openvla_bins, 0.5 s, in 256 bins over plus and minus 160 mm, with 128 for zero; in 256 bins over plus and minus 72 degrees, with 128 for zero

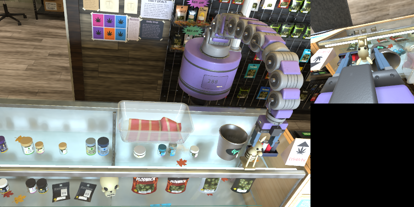R 428 155 1060, -11 79 60, -99 -3 -13, 68. Base. Camera 884, 11 -79 -61

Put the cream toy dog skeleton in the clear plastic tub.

125 157 151 128 127 128 175 128 128 128
